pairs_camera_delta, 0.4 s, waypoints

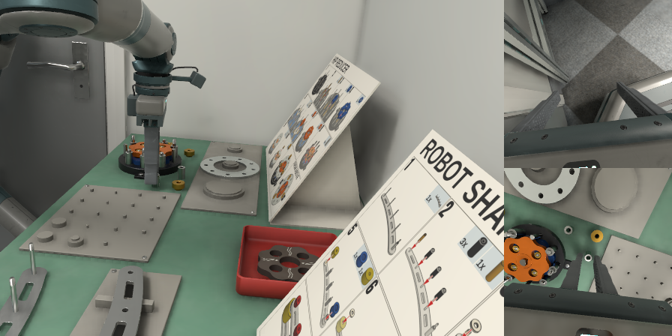R -201 13 905, -9 93 35, 12 36 -93, 25. L -464 460 1304, 36 91 21, -25 31 -92, 128. Camera 1218, 8 -93 -35

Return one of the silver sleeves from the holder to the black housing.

R: position x=+0 y=+5 z=+2 rotation rx=+0.1 ry=+0.0 rz=-0.1 | L: position x=+0 y=+0 z=+0 rotation rx=+0.0 ry=+0.0 rz=-0.1
